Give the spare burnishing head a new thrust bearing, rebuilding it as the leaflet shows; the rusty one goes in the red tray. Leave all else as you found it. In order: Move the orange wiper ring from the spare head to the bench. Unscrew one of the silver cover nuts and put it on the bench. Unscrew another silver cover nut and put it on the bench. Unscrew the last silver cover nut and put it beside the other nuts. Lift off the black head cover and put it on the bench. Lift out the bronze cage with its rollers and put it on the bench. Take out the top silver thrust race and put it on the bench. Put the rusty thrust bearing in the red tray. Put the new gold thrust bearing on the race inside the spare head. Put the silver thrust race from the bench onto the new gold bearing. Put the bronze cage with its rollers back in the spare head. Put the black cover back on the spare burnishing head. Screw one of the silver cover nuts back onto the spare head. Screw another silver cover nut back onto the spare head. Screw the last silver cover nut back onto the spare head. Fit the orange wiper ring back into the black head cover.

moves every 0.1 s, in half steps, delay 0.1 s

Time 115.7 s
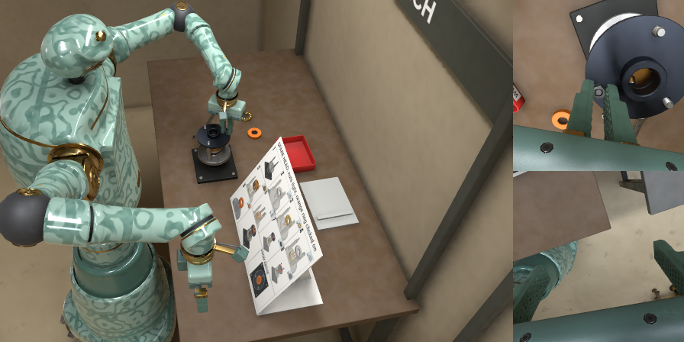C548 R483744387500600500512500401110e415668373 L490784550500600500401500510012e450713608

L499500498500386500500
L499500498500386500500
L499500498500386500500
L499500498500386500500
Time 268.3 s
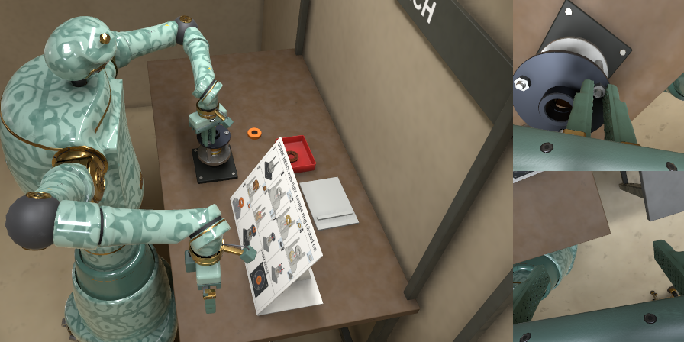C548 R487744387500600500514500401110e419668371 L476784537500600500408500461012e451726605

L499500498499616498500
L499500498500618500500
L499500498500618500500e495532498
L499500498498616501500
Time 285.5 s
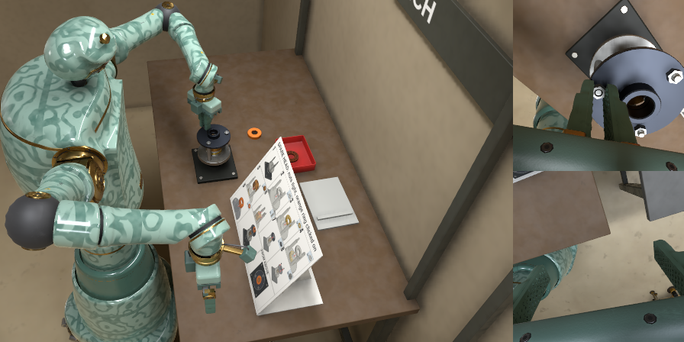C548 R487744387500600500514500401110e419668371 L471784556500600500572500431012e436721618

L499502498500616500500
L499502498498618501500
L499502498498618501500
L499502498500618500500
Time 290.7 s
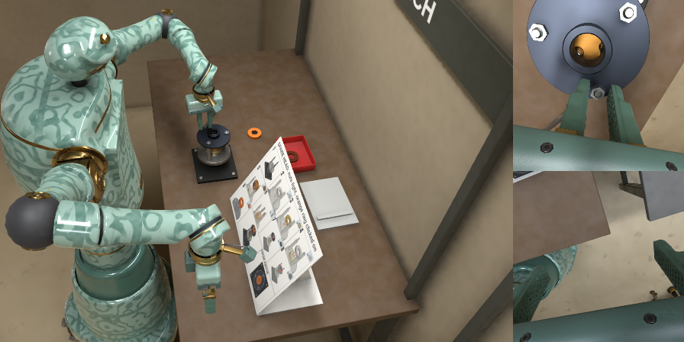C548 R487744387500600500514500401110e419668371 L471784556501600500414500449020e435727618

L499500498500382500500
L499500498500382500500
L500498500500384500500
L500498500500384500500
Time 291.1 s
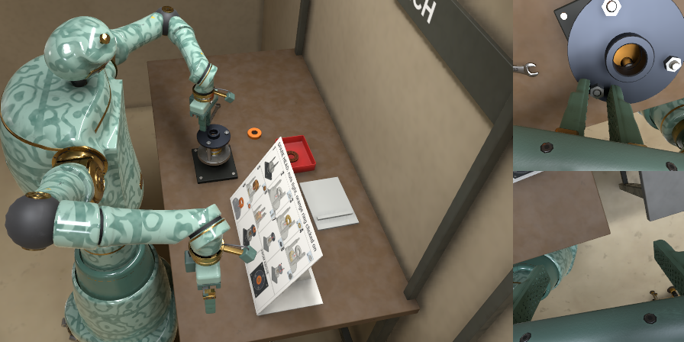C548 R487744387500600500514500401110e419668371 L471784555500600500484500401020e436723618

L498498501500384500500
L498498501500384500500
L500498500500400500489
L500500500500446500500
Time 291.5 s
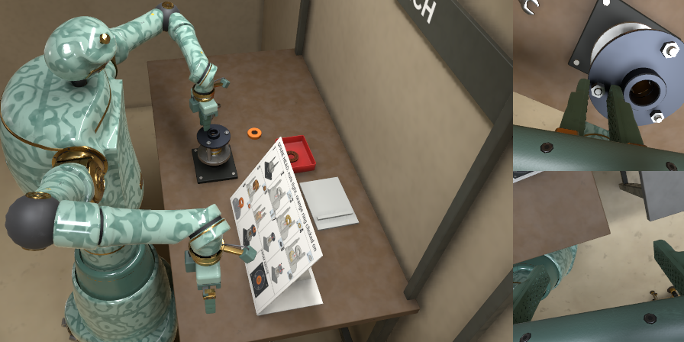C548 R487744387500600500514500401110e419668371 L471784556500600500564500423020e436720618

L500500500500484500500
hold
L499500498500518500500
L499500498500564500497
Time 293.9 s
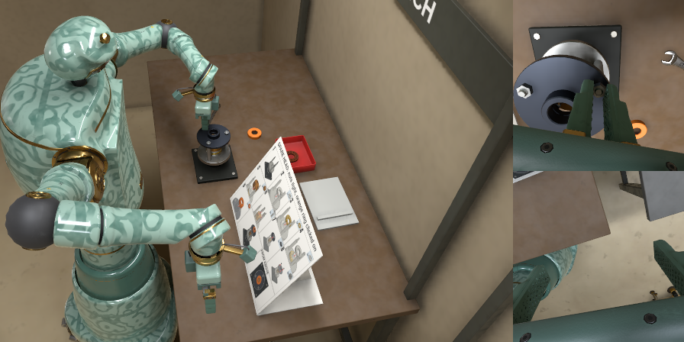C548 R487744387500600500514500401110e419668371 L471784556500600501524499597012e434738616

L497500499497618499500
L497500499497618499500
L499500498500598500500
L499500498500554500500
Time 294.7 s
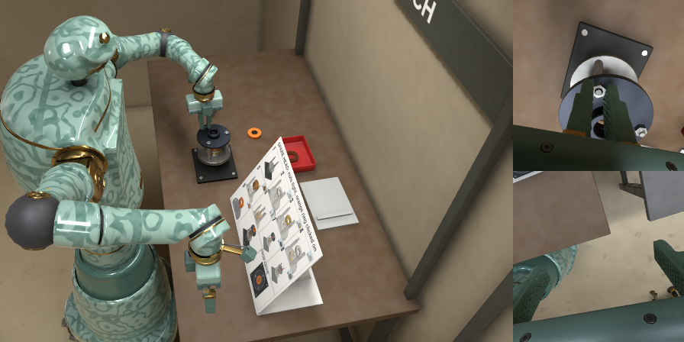C548 R487744387500600500514500401110e419668371 L471784556500600500595500531012e432744615

L500500500500496500500
L500498500500460500500
L498498501500416500500
L498498501500390500500e503484505
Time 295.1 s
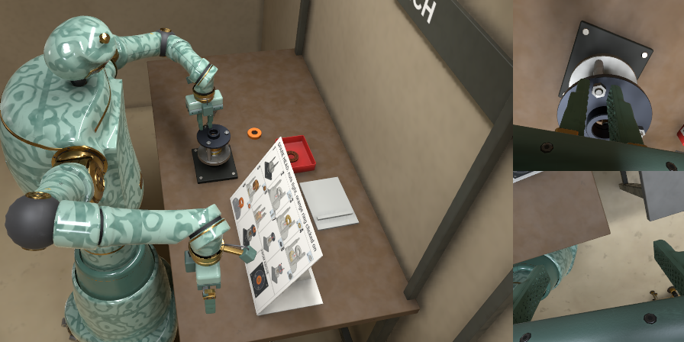C548 R487744387500600500514500401110e419668371 L471784556500600500587500550020e433741616

L500500500500384500500
L499500498500382500500
L500498500500382500500
L498498501500384500500
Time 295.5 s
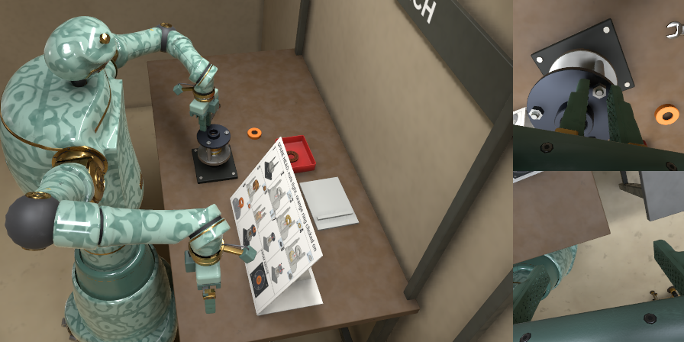C548 R487744387500600500514500401110e419668371 L471784556500600500518500598020e434737617

L500500500500384500500
L500500500500384500500
L500500500501384502500
L498498501501382502500
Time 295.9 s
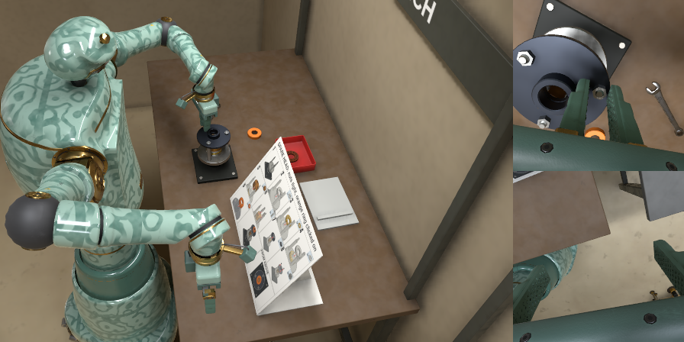C548 R487744387500600500514500401110e419668371 L471784556500600500437500577020e435732618

L498498501500382500500
L500498500500384500500e501488502
L500500500500384500500
L499500498500384500500
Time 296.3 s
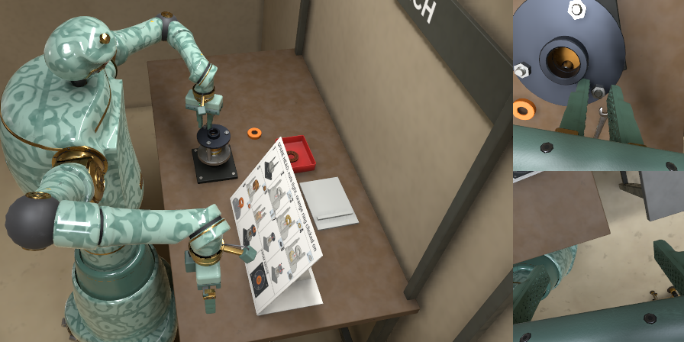C548 R487744387500600500514500401110e419668371 L471784556500600500400500501020e435729618

L498498501500384500500
L498498501500382500500
L500500500501382502500
L500500500501384502500
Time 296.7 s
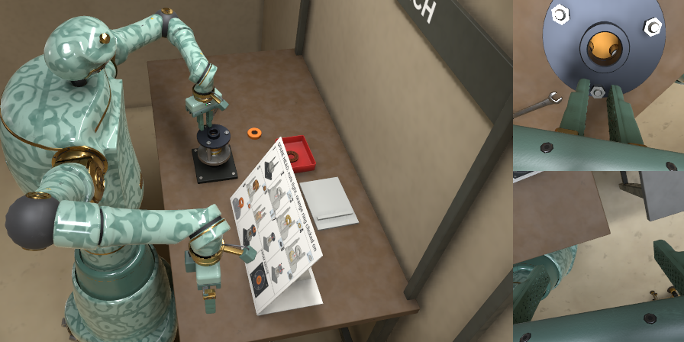C548 R487744387500600500514500401110e419668371 L471784556501600500435500424020e436725618

L500498500500384500500
L498498501500382500500
L497500499500382500500
L500500500500384500500
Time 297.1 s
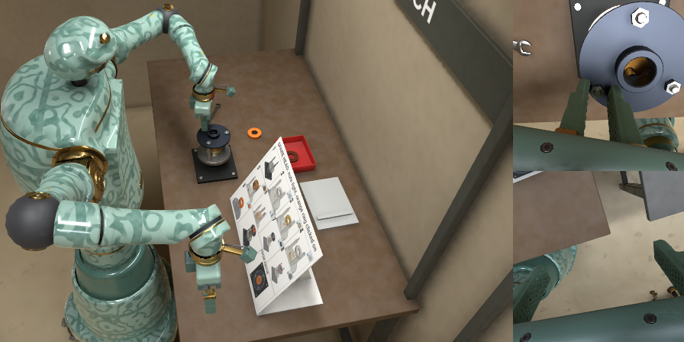C548 R487744387500600500514500401110e419668371 L471784556500600500517500401020e436721618

L500498500500388500489
L500498500500422500500
L499498498500468500500
hold
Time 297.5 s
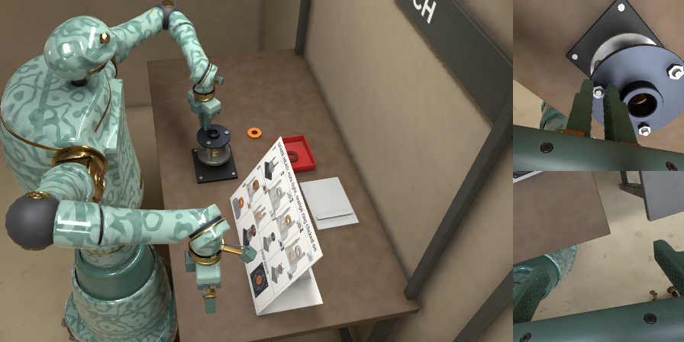C548 R487744387500600500514500401110e419668371 L471784556500600500575500433012e437719618

L499498498500504500496
L499498498500540500500
L499500498500586500500e498518501
L499500498498612501500
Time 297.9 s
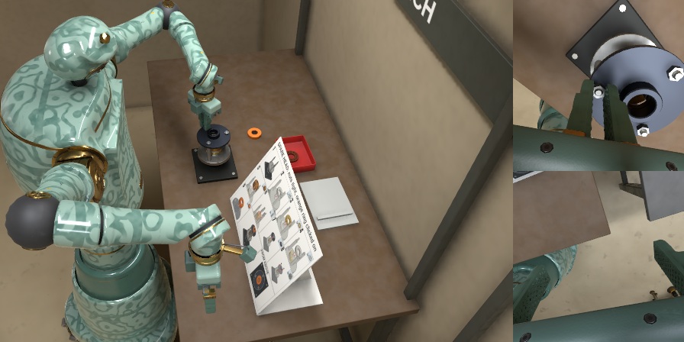C548 R487744387500600500514500401110e419668371 L471784556500600501560500420012e437721618

L499500498498618501500
L499500498497618499500
L499500498499618498500
L499500498500618500500
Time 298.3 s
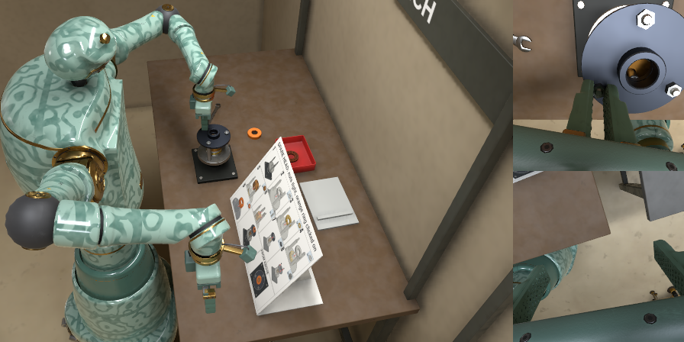C548 R487744387500600500514500401110e419668371 L471784556500600500478500402012e436724618

L501500497500618500500
L501500497500618500500
L501500497498620501500
L498500496498620501500
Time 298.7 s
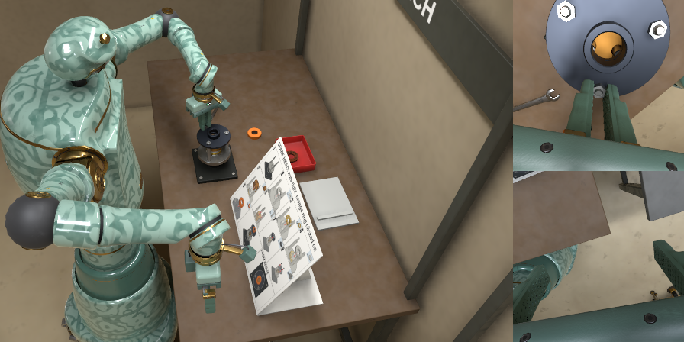C548 R487744387500600500514500401110e419668371 L471784556500600501411500454012e435727618

L498500496497618499500
L498500496497618499500
L498500496500618500500e496526497
L498500496500618500500
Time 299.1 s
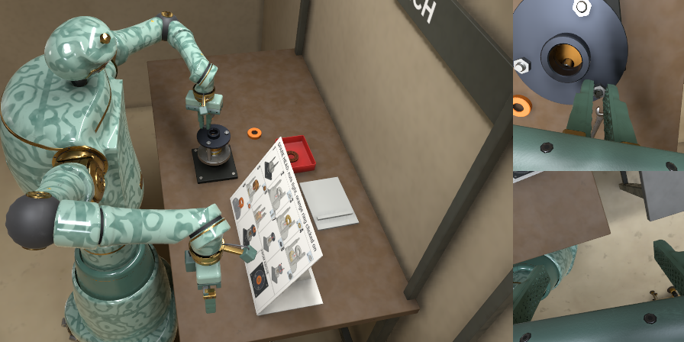C548 R487744387500600500514500401110e419668371 L471784556500600500408500538012e435731618

L498500496498618501500
L498500496497620499500
L498500496497620499500
L498500496498618501500
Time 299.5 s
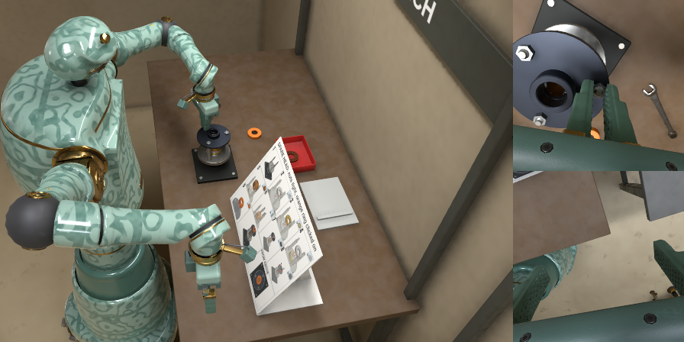C548 R487744387500600500514500401110e419668371 L471784556500600500470500595012e434736617

L499500498498618501500
L499500498498618501500
L499500498499618498500e495528494
L499500498499618498500
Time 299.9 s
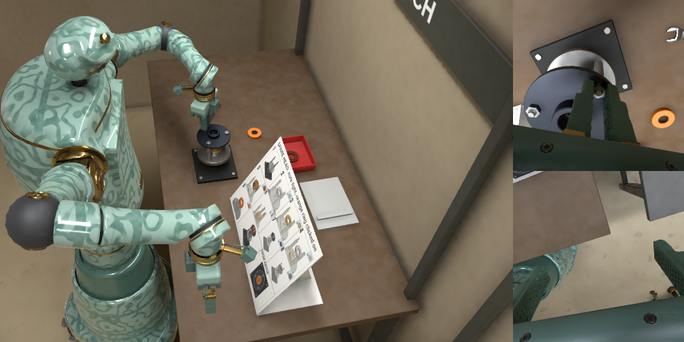C548 R487744387500600500514500401110e419668371 L471784556500600500554500584012e433740616

L499500498500616500500
L499500498500578500500
L499498498498530501500
L499498498498506501500
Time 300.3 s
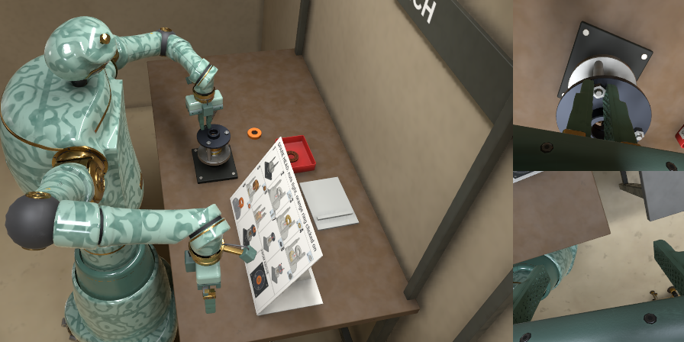C548 R487744387500600500514500401110e419668371 L471784556500600501595500532012e433743615

hold
L499498498500500500514
L499498498500500500508
hold
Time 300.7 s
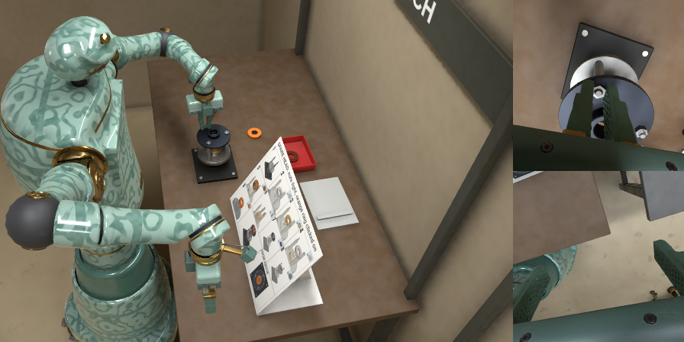C548 R487744387500600500514500401110e419668371 L471784556500600500595500531026e433743615

hold
L501500502500496500500
L500500500500460500500
L498500501500414500500
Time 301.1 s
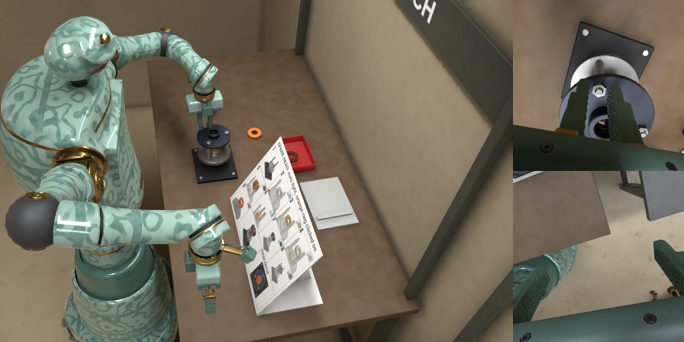C548 R487744387500600500514500401110e419668371 L471784556500600500594500535020e433743615

L498500501500390500500e501482506
L500498500500384500500
L500498500500382500500
L498498501500382500500
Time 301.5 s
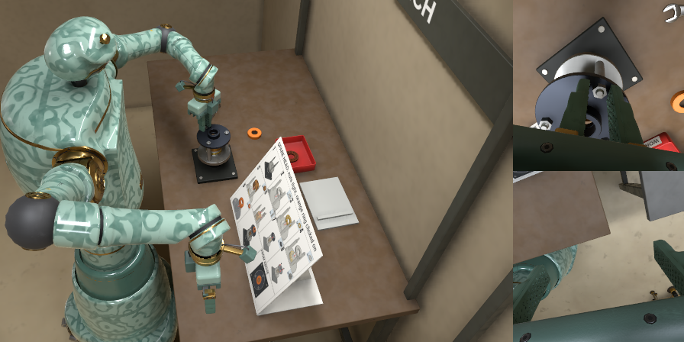C548 R487744387500600500514500401110e419668371 L471784556500600500539500592020e434738617

L498500501502384499500
L500500500501384502500
L499498498500384500500e503486501
L500498500500384500500
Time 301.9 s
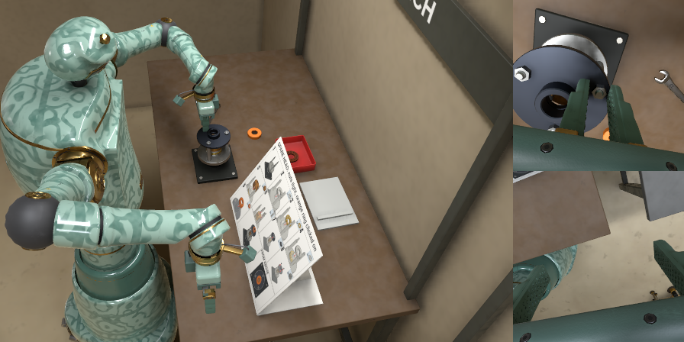C548 R487744387500600500514500401110e419668371 L471784556500600500454500589020e434734617

L498500501500384500500
L500500500500382500500
L500498500501382502500
L500498500501384502500
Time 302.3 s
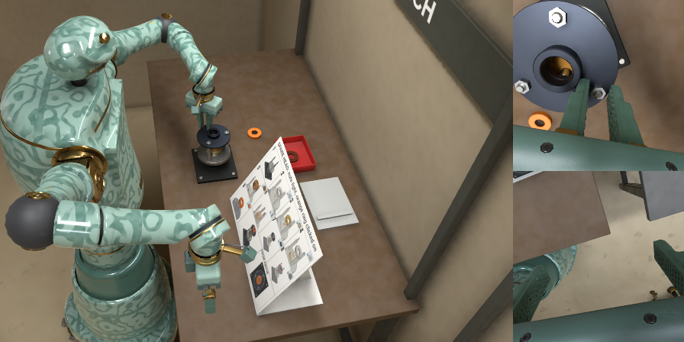C548 R487744387500600500514500401110e419668371 L471784556501600500402501522020e435730618

L497498499500384500500
L498498501500384500500
L498498501500384500500
L500500500500382500500
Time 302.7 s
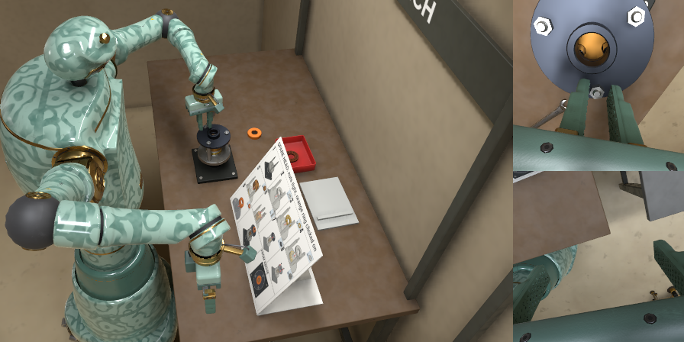C548 R487744387500600500514500401110e419668371 L471784556500600500420500440020e435726618

L500500500500382500500
L500498500500384500500
L500498500501384502500
L499500498500384500500e503490501
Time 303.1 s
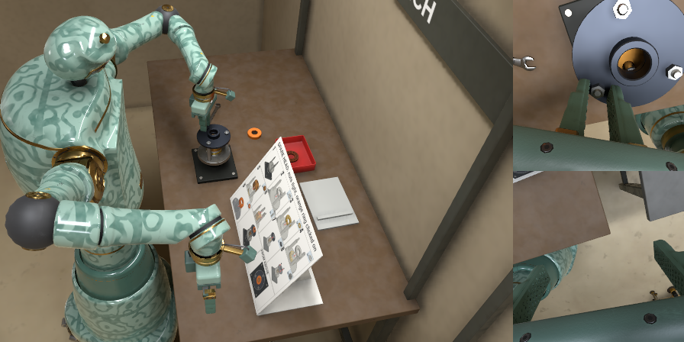C548 R487744387500600500514500401110e419668371 L471784556500600500495500400020e436722618

L499500498500382500500
L498498501500386500489
L498498501500422500500
L499498498
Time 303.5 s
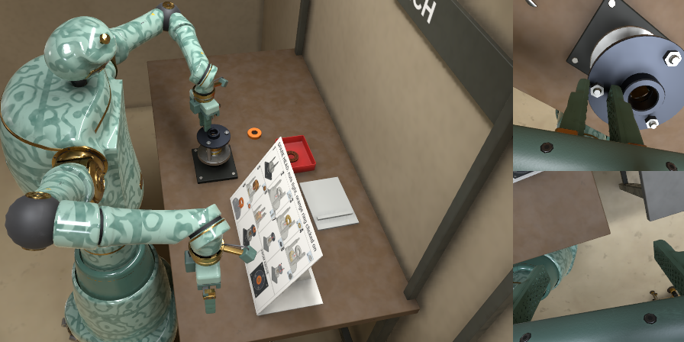C548 R487744387500600500514500401110e419668371 L471784556500600500570500429012e437719618

L499498498500494500500
L499498498500504500496
L499498498500540500500
L499498498498586501500
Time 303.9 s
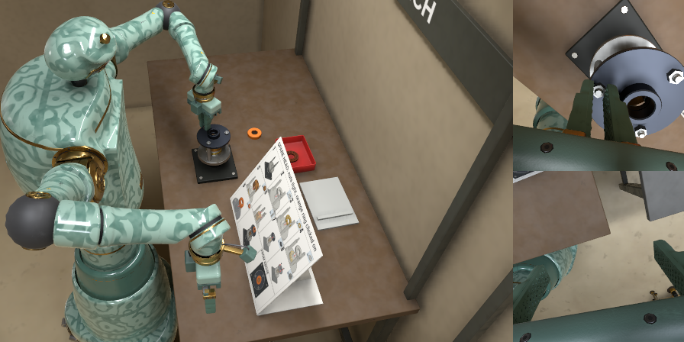C548 R487744387500600500514500401110e419668371 L471784556500600500572500431012e437720618

L499498498498612501500
L499498498498618501500
L499498498500618500500
L501498497499618498500
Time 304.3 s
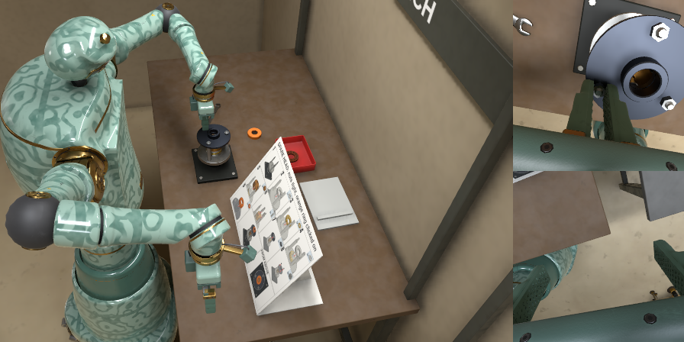C548 R487744387500600500514500401110e419668371 L471784556500600500500500400012e436723618

L501498497497620499500
L501500497498620501500
L501500497500618500500
L501500497499618498500
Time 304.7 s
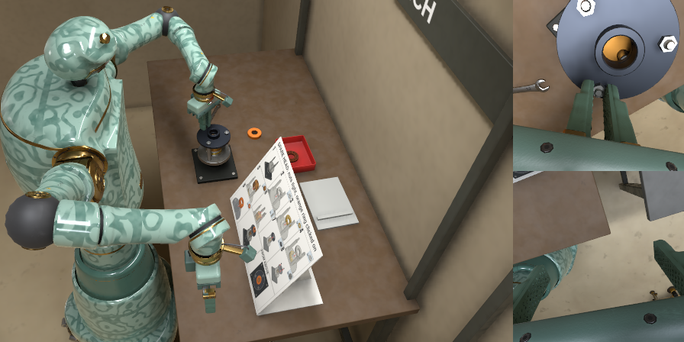C548 R487744387500600500514500401110e419668371 L471784556500600500423500436012e436726618

L501500497497620499500
L500500496497620499500e495526498
L498500496499618498500
L498500496499618498500
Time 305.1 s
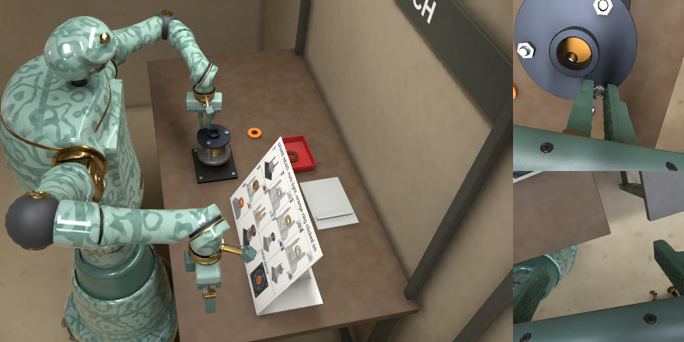C548 R487744387500600500514500401110e419668371 L471784556500600500402500517012e435731618

L498500496500620500500
L498500496498620501500
L498500496498618501500
L498500496498618501500
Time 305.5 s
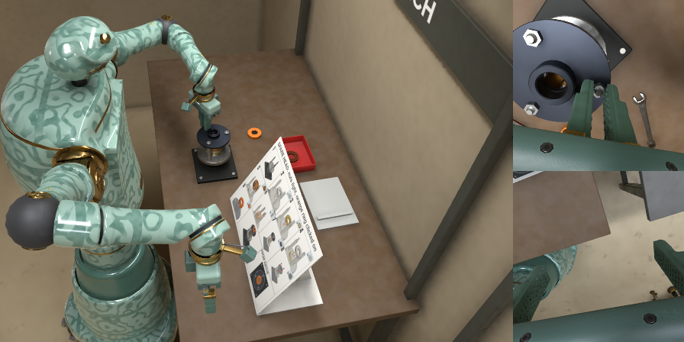C548 R487744387500600500514500401110e419668371 L471784556500600500450500587012e434734617

L498500496498618501500
L499500498497620499500e493528495
L499500498497620499500
L499500498499618498500
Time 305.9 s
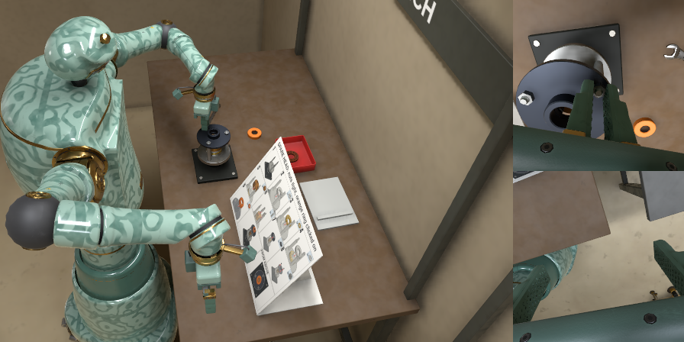C548 R487744387500600500514500401110e419668371 L471784556500600500534500594012e433739616

L499500498500618500500
L499500498500614500500
L499498498500578500500
L499498498498532501500
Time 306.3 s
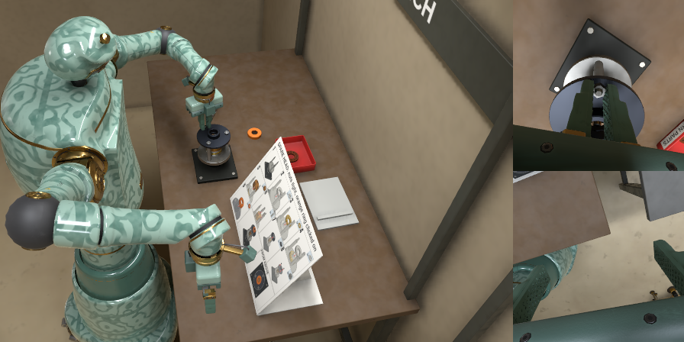C548 R487744387500600500514500401110e419668371 L471784556500600501593500538012e433743615

hold
hold
L499498498500500500514
L499498498499500498508
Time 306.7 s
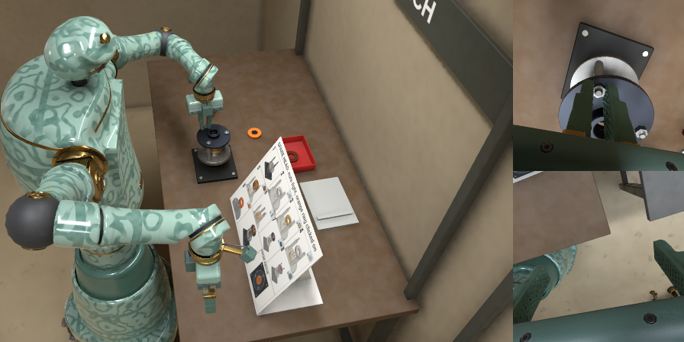C548 R487744387500600500514500401110e419668371 L471784556500600500595500531018e433743615

L500500500
hold
L501500502500496500500
L500498500501460502500e503496501
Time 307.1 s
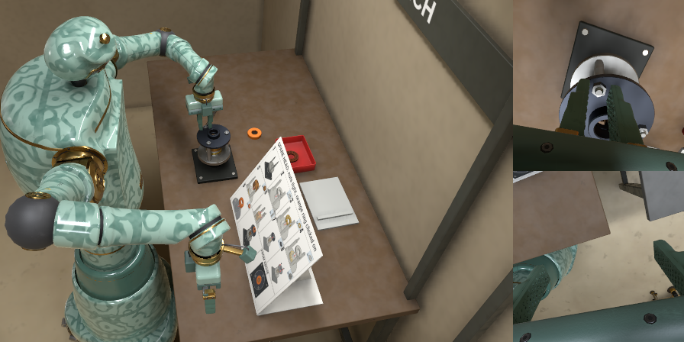C548 R487744387500600500514500401110e419668371 L471784556500600500595500531020e432743615

L500498500501414502500
L498500501500390500500
L498500501500384500500
L497500499500384500500
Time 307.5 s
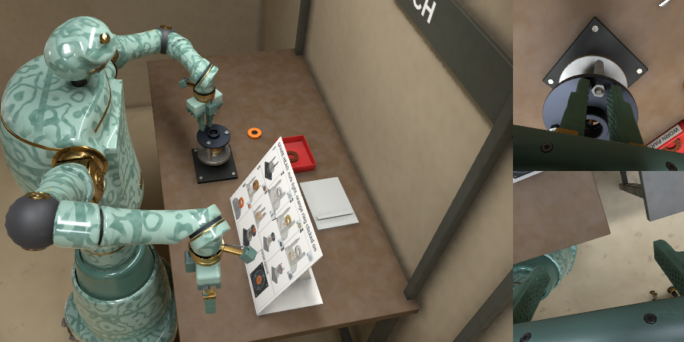C548 R487744387500600500514500401110e419668371 L471784556500600500558500581020e433739616

L500498500500384500500
L500498500500384500500
L500498500501382502500e505486502
L500500500501382502500
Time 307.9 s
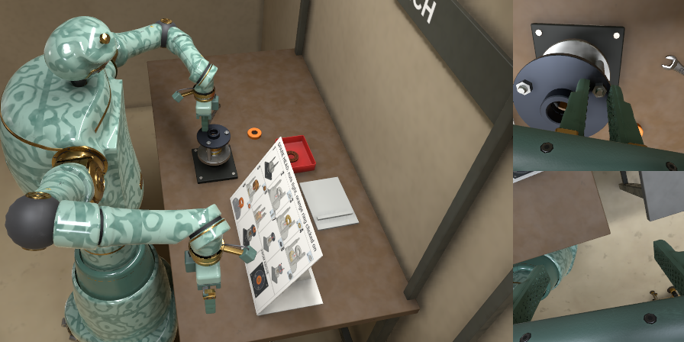C548 R487744387500600500514500401110e419668371 L471784556500600500475500597020e434735617

L497500499500384500500
L498498501502384499500
L500498500500384500500
L500500500500384500500
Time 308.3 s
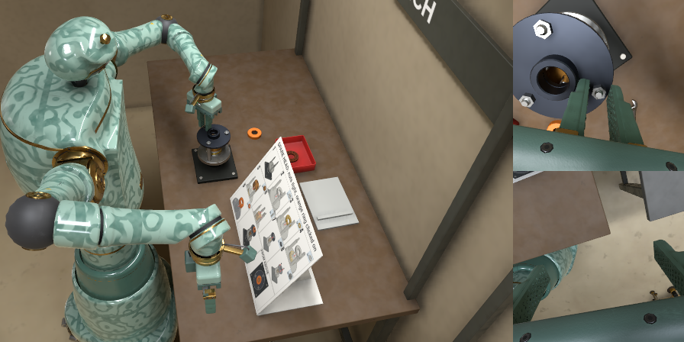C548 R487744387500600500514500401110e419668371 L471784556501600500410500543020e435731618

L500500500501382502500
L500498500501382502500
L500498500500384500500
L498500501500384500500
